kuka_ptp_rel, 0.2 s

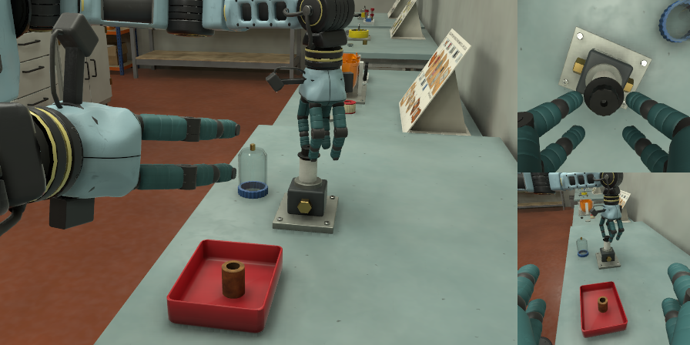R joints 57 35 -28 62 121 -92 18, 572 -168 264, -2 97 -24, 100 2 -1, 112, tips 19 -66 131, 19 66 131, -19 66 131, -19 -66 131. L joints 82 39 -77 64 -99 94 146, 592 287 124, 0 0 -100, -53 85 0, 38, tips 19 27 131, 19 -27 131, -19 -26 131, -19 26 131. Torso joints 723. Base. Camera 834 -560 410, -36 86 -35, 92 38 0

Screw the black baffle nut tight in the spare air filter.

L: PTP_REL {A1 -0.01, A2 0.23, A3 0.00, A4 0.37, A5 0.05, A6 0.03, A7 0.14}
L: GRIP(37.2)
